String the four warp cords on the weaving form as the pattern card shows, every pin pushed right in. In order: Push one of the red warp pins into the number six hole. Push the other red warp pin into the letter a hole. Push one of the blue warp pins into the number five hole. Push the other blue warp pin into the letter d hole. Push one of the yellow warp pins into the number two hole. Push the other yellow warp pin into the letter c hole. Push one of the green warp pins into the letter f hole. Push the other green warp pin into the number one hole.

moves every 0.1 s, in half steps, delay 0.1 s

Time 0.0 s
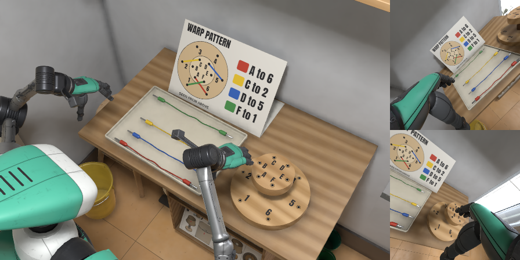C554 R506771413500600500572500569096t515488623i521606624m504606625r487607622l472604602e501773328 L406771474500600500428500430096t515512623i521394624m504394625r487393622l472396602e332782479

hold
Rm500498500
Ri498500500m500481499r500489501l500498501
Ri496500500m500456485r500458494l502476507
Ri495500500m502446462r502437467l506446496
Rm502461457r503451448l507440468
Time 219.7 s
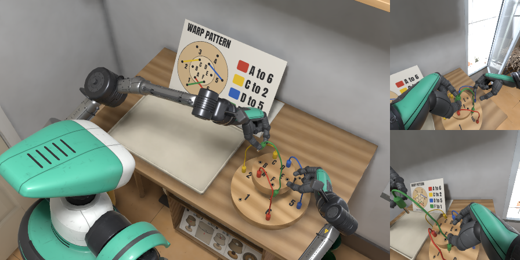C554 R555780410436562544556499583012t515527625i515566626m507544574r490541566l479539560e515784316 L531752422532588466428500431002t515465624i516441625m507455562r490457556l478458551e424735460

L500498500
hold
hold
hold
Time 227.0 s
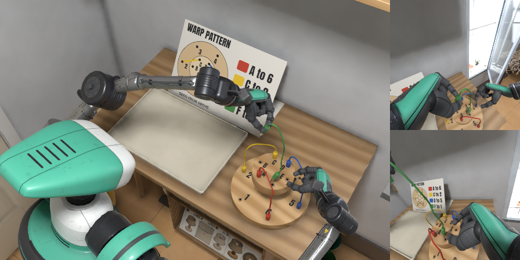C554 R555780410436562544556499583012t515527625i515566626m507544574r490541566l479539560e515784316 L532737426532588466428500431002t516465624i516441625m507455562r490457556l478458551e425729452

hold
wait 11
R499500501499502501500
R497500500498504504500
R496502501497508508500
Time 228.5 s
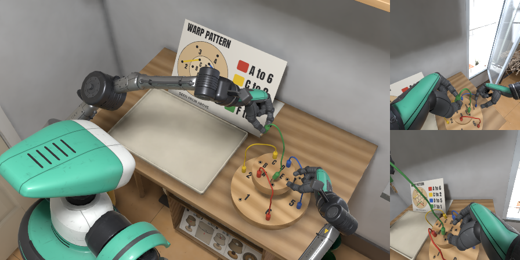C554 R555780410436562545557500582012t515527625i515566626m507544574r490541566l479539560e515784316 L532737425532588466428500431002t516465624i516441625m507455562r490457556l478458551e425729452

R496506504495510510500
R493510507494510511500
R487510509494510511500 Lt500490497
R485512511495512510500
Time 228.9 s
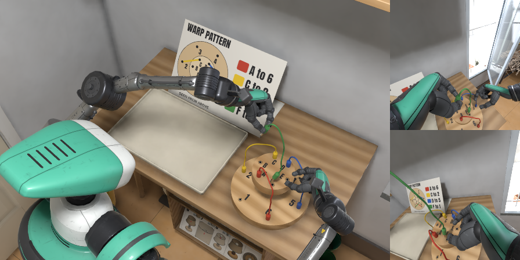C554 R553782411434559547561506579012t515527625i515566626m507544574r490541566l479539560e514784315 L532737425532588466428500431002t516465624i516441625m507455562r490457556l478458551e425729452

R484514512495512510500
R484518512494512511500
R484518512495510510500
R481520515497508508500
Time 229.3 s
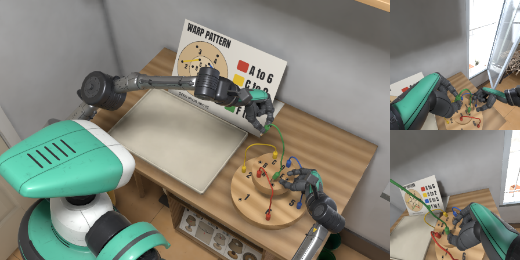C554 R550785413434556550567514573012t515527625i515566626m507544574r490541566l479539560e513783312 L532737425532588466428500431002t515465624i516441625m507455562r490457556l478458551e425729452

R478520517497506506500
R478518517
R481516515499502501500
R490508509
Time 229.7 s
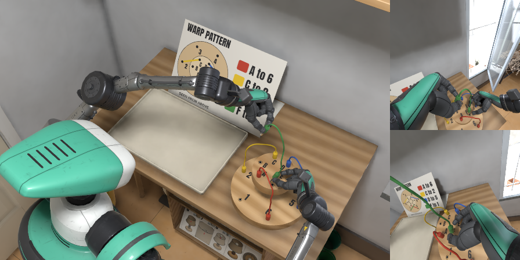C554 R546789417434555552570518569012t515527625i515566626m507544574r490541566l479539560e512783310 L532737425532588466428500431002t515465624i516441625m507455562r490457556l478458551e425729452

R496502504
hold
hold
R501500499
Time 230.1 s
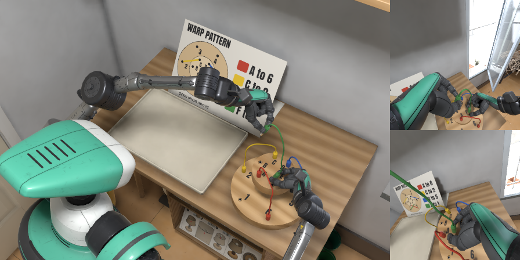C554 R545790418434554552570519569012t515527625i515566626m507544574r490541566l479539560e512783310 L532737425532588466428500431002t515465624i516441625m507455562r490457556l478458551e425729452

R503500500
R504500502
R504500502
hold
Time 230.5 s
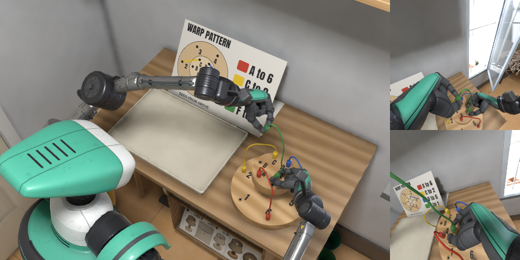C554 R545790418434554552570519569012t515527625i515566626m507544574r490541566l479539560e512783310 L532737425532588466428500431002t515465624i516441625m507455562r490457556l478458551e425729452

hold
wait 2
Rt500504500i500496500
Rt500506500i500494500
Ri501494500
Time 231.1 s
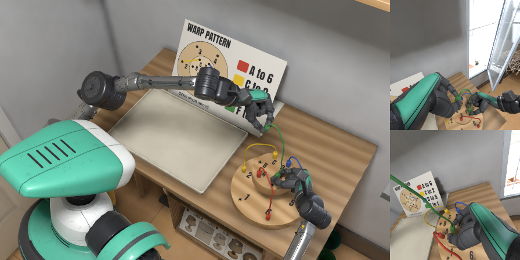C554 R546790418434554552570519569009t515529625i515564626m507543574r490541566l479539560e512783310 L532737425532588466428500431002t515465624i516441625m507455562r490457556l478458551e425729452

Rt500505500i501494500
Rt500505500i501494500
Rt501505498i501494498r500500499
Rt501512496i502488495m500500497r500500497l500500498
